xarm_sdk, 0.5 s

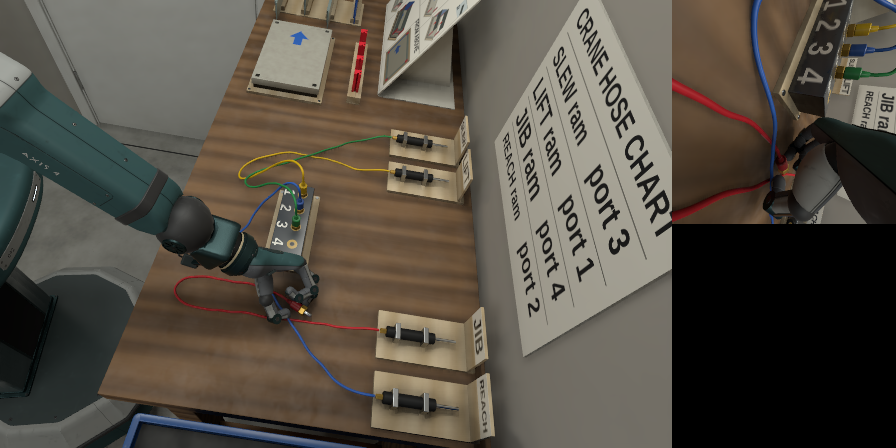R 651 -183 7, 35 -68 -64, 81 57 -15, 14, tips 17 27 106, 17 67 108, 6 43 74. Camera 614 -436 653, 15 55 -83, 99 -9 11
arm.set_servo_cartesian([651.2, -183.0, 6.7, -166.5, 48.6, 135.1])
arm.set_gripper_position(123)
arm.move_thumb(17.5, 26.6, 106.5)
arm.move_index(17.3, 67.3, 108.1)
arm.move_middle(6.3, 43.5, 74.1)

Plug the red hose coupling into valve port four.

arm.set_servo_cartesian([651.1, -182.9, 5.9, -166.5, 48.6, 135.1])
arm.set_gripper_position(43)
arm.move_thumb(17.3, 31.8, 106.5)
arm.move_index(18.3, 57.6, 108.2)
arm.move_middle(6.3, 43.5, 74.3)
